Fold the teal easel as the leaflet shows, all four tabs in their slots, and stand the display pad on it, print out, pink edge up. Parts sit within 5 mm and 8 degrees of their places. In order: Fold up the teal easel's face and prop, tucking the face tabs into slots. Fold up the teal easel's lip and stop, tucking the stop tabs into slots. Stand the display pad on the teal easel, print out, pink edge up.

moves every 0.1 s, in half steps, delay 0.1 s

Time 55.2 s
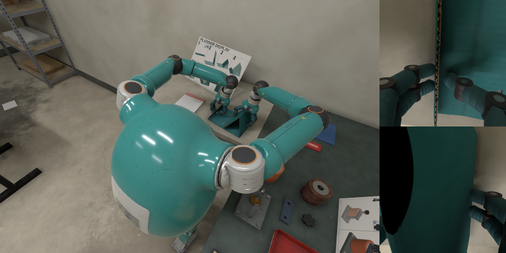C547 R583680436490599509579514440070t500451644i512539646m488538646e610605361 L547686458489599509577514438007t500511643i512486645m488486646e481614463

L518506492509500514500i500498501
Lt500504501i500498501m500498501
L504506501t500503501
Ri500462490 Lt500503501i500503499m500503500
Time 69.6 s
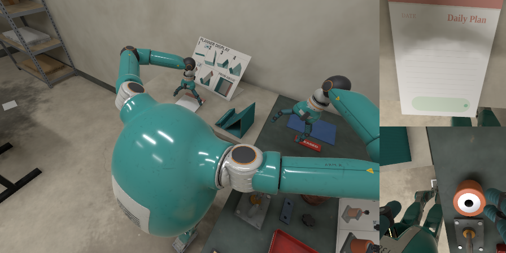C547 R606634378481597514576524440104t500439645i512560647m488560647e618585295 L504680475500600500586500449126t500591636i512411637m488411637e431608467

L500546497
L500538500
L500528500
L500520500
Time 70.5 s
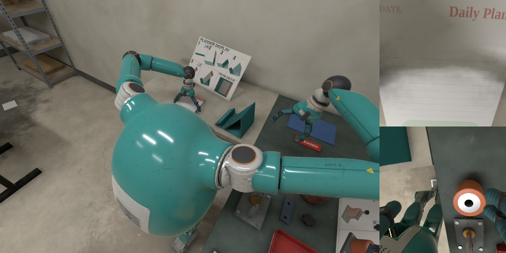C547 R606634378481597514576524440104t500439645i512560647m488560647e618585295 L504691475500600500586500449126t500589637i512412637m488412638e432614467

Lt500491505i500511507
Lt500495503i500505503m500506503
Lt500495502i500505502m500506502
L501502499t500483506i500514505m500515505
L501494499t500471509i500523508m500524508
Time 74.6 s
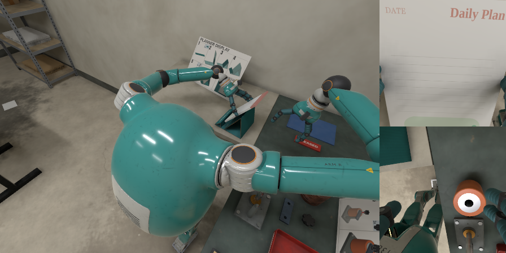C547 R606634378481597514576524440104t500439645i512560647m488560647e618585295 L579658437566552446437500422126t500580643i512420643m488420643e466638463

L499508501
hold
L500498500499500499500
hold
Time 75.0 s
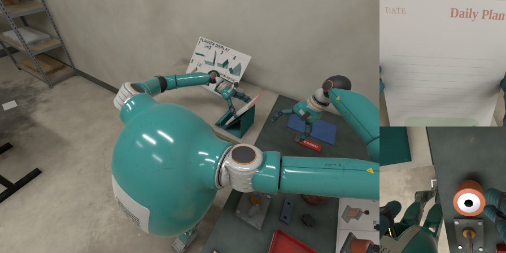C547 R607634378481597514576524440104t500439645i512560647m488560647e618585295 L579660437570545444437500422126t500580643i512420643m488420643e464644461

hold
hold
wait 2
L499498499
hold
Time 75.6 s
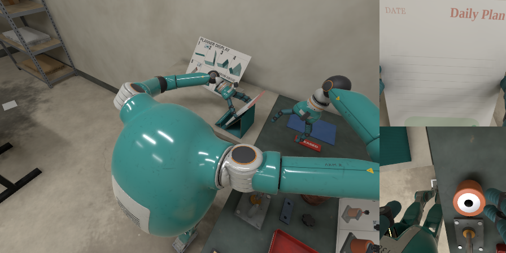C547 R607634378481597514576524440104t500439645i512560647m488560647e618585295 L579660437570544444437500422126t500580643i512420643m488420643e464644461

hold
hold
L499502501
L497506503
L496508504499500499500
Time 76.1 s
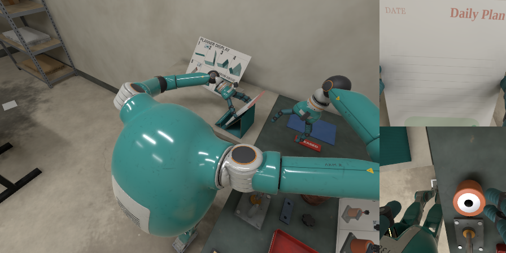C547 R607634378481597514576524440104t500439645i512560647m488560647e618585295 L578660437570544444437500422126t500580643i512420643m488420643e464644461

L496508504497500497500
L496508504497500497500
L495510503497500497500
L495510503
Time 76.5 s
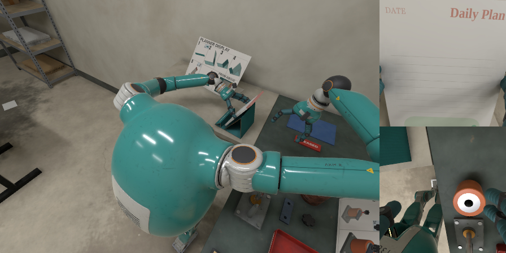C547 R607634378481597514576524440104t500439645i512560647m488560647e618585295 L578662438571542443437500422126t500580643i512420643m488420643e462647460

L497510503
L500510500
L501508499
L501506499
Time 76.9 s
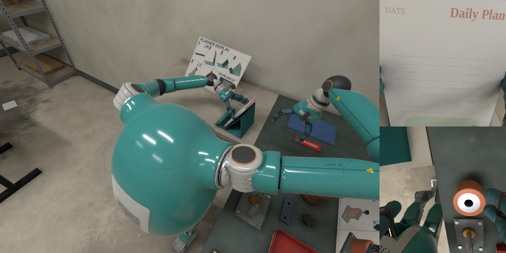C547 R607634378481597514576524440104t500439645i512560647m488560647e618585295 L577665438571541442437500422126t500580643i512420643m488420643e462648459

L504504498
L503506497
L503506497
L503506497
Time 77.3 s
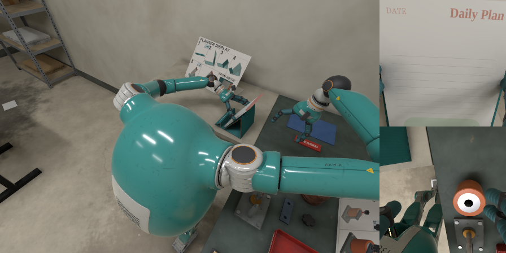C547 R607634378481597514576524440104t500439645i512560647m488560647e618585295 L578666438571541443437500422126t500580643i512420643m488420643e463649459

L503504497
L503504497
L500500500
L499498501
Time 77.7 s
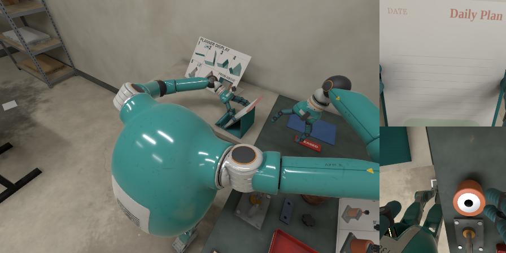C547 R607634378481597514576524440104t500439645i512560647m488560647e618585295 L578667437571541443437500422126t500580643i512420643m488420643e463649459

hold
hold
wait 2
L507502495505500507500
L512504489511500512500
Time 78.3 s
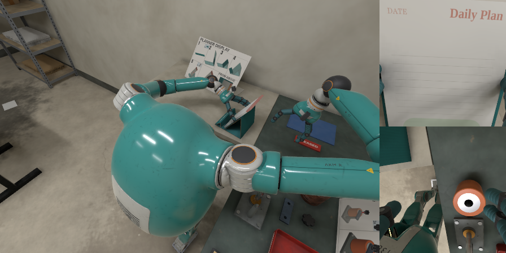C547 R606634378481597514576524440104t500439645i512560647m488560647e618585295 L579667437570543443437500422126t500580643i512420643m488420643e464648459

L509504492508500509500
hold
hold
hold
L503504497502500504500
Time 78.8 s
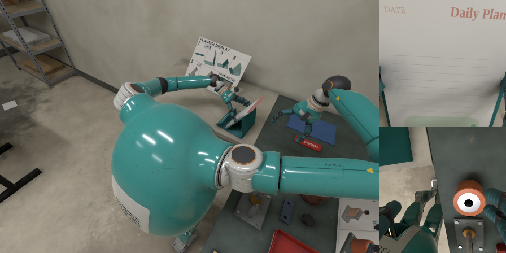C547 R606634378481597514576524440104t500439645i512560647m488560647e618585295 L580667436568548445437500422126t500580643i512420643m488420643e465645460

L504504496
hold
L501504499500500503500
L501504499
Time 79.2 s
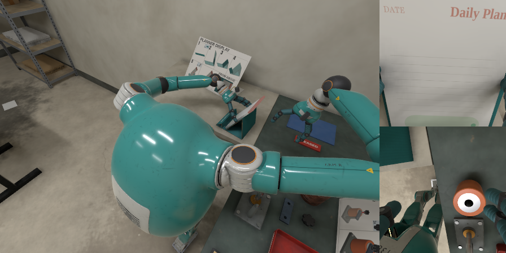C547 R606634378481597514576524440104t500439645i512560647m488560647e618585295 L580667436568549446437500422126t500580643i512420643m488420643e466645460

hold
hold
L503506497
L503506497500500503500
hold
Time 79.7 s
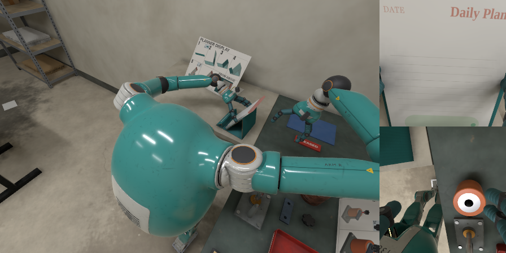C547 R606634378481597514576524440104t500439645i512560647m488560647e618585295 L580667436568550446438501422126t500580643i512420643m488420643e466644460

Lt500476507i500518506
L501506499500502503500
hold
Lt500474508i500520507m500521507
L500500500500500500500
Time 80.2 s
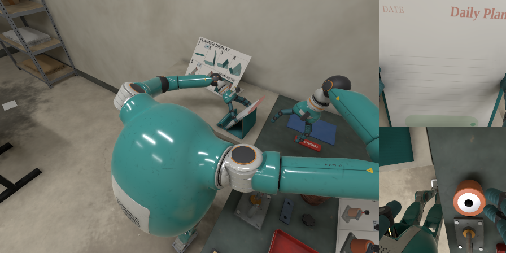C547 R606634377481597514576524440104t500439645i512560647m488560647e618585295 L580667436567551446437501422126t500580643i512420643m488420643e467644461

hold
hold
hold
L500500500
hold
